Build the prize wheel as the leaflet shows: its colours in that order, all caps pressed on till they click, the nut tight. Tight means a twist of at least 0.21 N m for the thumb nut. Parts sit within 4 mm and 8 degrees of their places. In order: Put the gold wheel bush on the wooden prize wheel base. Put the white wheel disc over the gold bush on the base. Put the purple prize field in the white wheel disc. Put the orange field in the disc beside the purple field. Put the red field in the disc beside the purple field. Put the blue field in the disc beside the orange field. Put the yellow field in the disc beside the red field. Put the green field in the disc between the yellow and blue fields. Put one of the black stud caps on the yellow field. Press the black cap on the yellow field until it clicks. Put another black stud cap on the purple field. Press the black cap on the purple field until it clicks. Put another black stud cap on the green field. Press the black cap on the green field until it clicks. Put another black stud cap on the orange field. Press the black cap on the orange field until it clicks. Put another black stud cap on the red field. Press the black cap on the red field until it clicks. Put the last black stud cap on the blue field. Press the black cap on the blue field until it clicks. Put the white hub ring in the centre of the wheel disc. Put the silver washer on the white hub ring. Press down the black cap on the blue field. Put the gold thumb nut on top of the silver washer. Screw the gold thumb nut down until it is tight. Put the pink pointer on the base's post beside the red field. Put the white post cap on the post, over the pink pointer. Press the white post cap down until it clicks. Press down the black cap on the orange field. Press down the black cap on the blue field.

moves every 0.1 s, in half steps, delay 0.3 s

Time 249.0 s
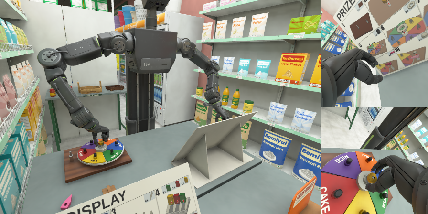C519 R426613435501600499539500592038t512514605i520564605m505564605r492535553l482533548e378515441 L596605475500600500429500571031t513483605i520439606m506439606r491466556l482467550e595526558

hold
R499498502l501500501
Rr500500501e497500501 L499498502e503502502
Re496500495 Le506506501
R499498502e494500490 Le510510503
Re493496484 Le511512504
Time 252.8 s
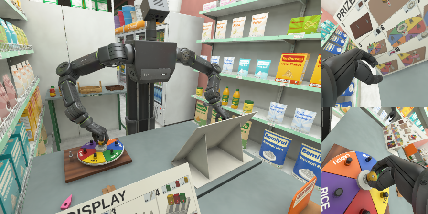C519 R426613434500600501600500499020t511524604i520557605m505556605r492534551l483533546e371532484 L596605475500600500429500571031t513483605i520439606m506439606r491466556l482467550e599531560

R500500500497636501500t503504499i499496499r500501498l500501499e681594662
R502500501499636502500t502503499i499496499m500498499r499501500l500501500e718598638
R502500501500632500500t501502499i499497499m500499499l500501501e716584602
R502500501500600500500t501501500r500501502l500500502e660552560
Rt501504499i499495499m500498500r500500502
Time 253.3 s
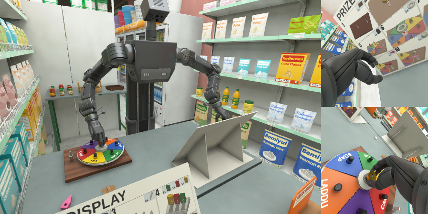C519 R425613435500600501557501418021t513523604i520558606m505557605r492534549l482534544e390544517 L596605476500600500429500571031t513483605i520439606m506439606r491466556l482467550e599531559

R501500498499526502500t502510498i499493499m500496499r500500501
Rt503515496i499490498m500493498r500500499l500500499
Rt502512497i499493498m500495498r500501498
Rt502509498i499495499m500497499l500501498
Rt502507499i499496499m500498500r500501498
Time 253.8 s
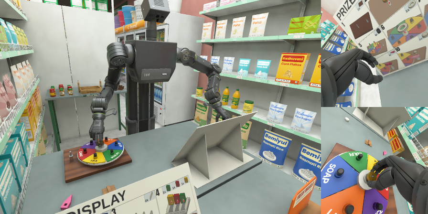C519 R426613435500600501508501400021t512523604i520557605m505556605r492534551l482534546e418555530 L596605475500600500429500571031t513483605i520439606m506439606r491466556l482467550e599531559

Rt501504499i500498499m500499499r500500499
R498500499500496500500t500501500i500499500m500499500r500499501l500499501e476492498
R498500499500476500500t500499500i500501500m500501500l500499501e417470484
R498500499498438499500t500499500i500501500r500500501
R497500501501404498500t500498500i500502500m500502500e296408413
R497502501502382497500t500498500i500503500m500503500e306406384
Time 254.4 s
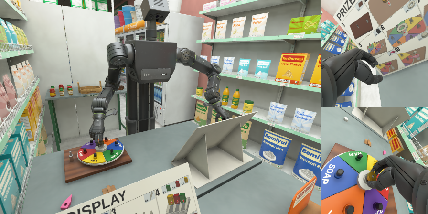C519 R426613435500600500508500400022t512522605i520558605m505556605r492535548l482535544e419555530 L596605476500600500429500571031t513483605i520439606m506439606r491466556l482467550e599531559

R496502500504372498500t500494500i500506500m500507500r500500502l500500501e350428376
R497500498501368498500r500498503e404466387
R499496497499366497500r500498503l500500501e454510404
R504494498499364497500r500499503l500500501e487544414
R504494498499362495500
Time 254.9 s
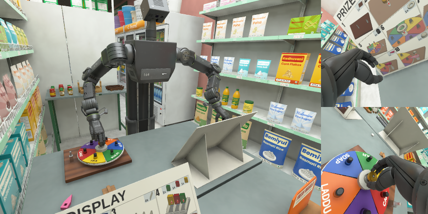C519 R426614435499600501557501418028t512519605i520560605m505559605r492535550l482534545e386541515 L596605476500600500429500571031t513483605i520439606m506439606r491466556l482467550e599531559

R501496498500362496500l500500501
R499496497502362497500r500500501l501500501e451470338
R498498496501364498500r500500501e449436312
R498498496501364498500r500500501l500500501e463414292
R500498500501364498500l500500501e490400277
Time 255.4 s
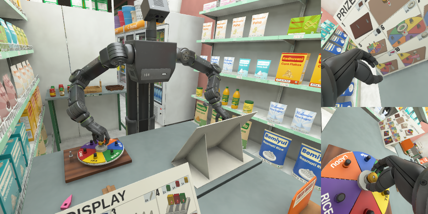C519 R426614435499600500600501497038t512514605i520565605m505565606r492533554l481534546e378544494 L596605476500600500429500571031t513483605i520439606m506439606r491466556l482467550e599531560

R499498502503364499500l500500501e520404285
R495496501502364501500l501499502e539444333
R487494499501380503500e539482396
R488494497499420502500l500500501e526500448
R493496500500458500500l500500501
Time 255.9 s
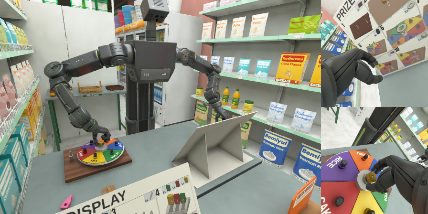C519 R427614435501600500552500586038t512514605i520565605m505565606r492533555l482534548e373529454 L595605475500600500429500571031t513483605i520439606m506439606r491466556l482467550e599531560

hold
hold
R500498500
Rt500502500i500498500m500498500
R500498500500502500500t500505500i500495500m500495500
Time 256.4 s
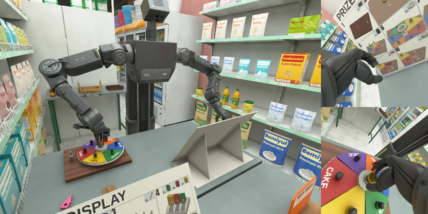C519 R426613435500600500500500600038t512514605i520565605m505565606r492533555l482533550e377527440 L596605475500600500429500571031t513483605i520439606m506439606r491466556l482467550e599531560

R499500502500506500500i500495500m500495500e501490494
R498500503500508500500t500505500i500495500m500494500e501486491
R499500502500512500500t500502500i500499500m500499500e502484489
R498500503500540500500t501514496i499493498m500493497r500501499l500500499
R499498502500578500500t503529489i499485496m500486494r500500498l500500498
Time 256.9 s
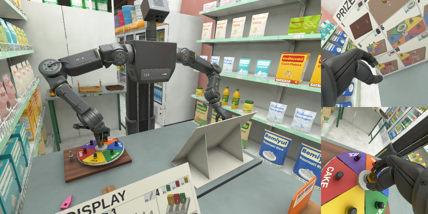C519 R426613434500600500501500600030t512518605i520561605m505561606r492533555l482533550e378526440 L596605475500600500429500571031t513483605i520439606m506439606r491466556l482467550e599531559

R500498504500610500500t505537482i498481493m500482492r500500497
R502498504501626498500t505535483i498484495l501500498
R503498502500634500500t505533485i498487496m499485494r500500498l501501498
R501498498501634503500t504529488i498490497m498489496r500500498
R497498498499612506500t502523493i499495499m499493498r500500498l500500498e496458507 Le500500500
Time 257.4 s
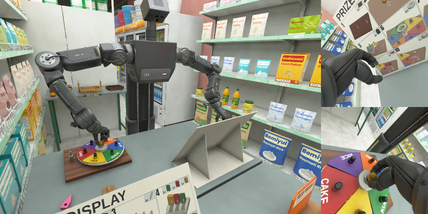C519 R426614435501600501535499594020t512522604i520554604m506556604r492533553l482533549e377516436 L596605475500600500429500571031t513483605i520439606m506439606r491466556l482467550e599531559

R494498499499582506500t500516495i499498499m500497499r500500498l500500498
R496500500500556504500t499511497i499498499m500498499r500500498
R497500501499542502500t499507498i499498499r500501498l500500498
R498500499500536500500t500503500i500499500m500498500l500501499
R498500499500536500500m500497499r499502500
